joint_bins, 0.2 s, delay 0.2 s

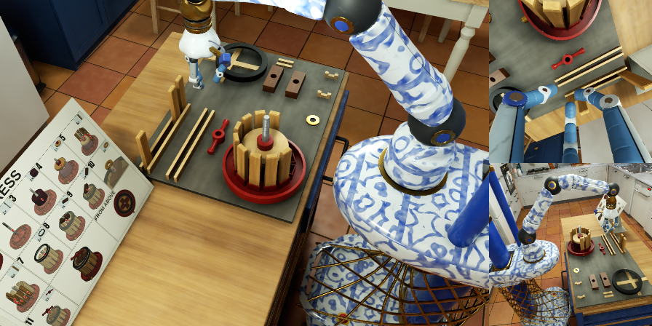R joints -21 36 -33 75 20 75 -44, 590 12 208, 0 1 -100, 85 53 1, 26, tips 0 -32 146, 13 8 146, -13 8 147. Torso joints 595. Base. Camera 205 748 938, 22 -58 -79, -94 -35 0

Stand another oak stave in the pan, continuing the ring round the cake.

146 162 129 68 139 150 172 47 128 128 128 128 128 128 128 128 128 128 128 128 128
